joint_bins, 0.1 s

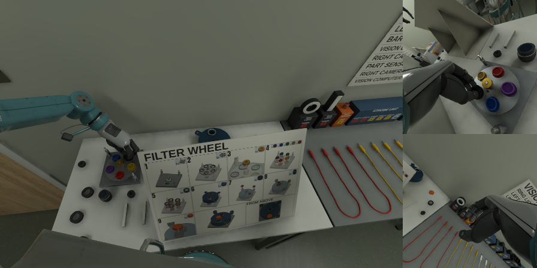R joints 41 56 5 99 70 -98 -12, 470 -439 343, 0 0 -100, 92 39 0, 34, tips 15 22 124, 24 71 125, 6 71 125. L joints 71 58 -100 72 130 -60 -104, 421 343 51, 0 1 -100, 12 99 1, 9, tips 15 -35 124, 24 -59 125, 6 -59 125. Torso joints 371. Base. Head 10 52. Camera 120 13 621, 60 11 -79, 18 -98 0

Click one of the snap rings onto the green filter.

128 128 128 128 128 128 128 91 128 128 128 128 128 128 128 128 128 127 127 128 126 128 128 127 27 128 128 128 128 128 128 128 128 128 128 128 128 128 128 128
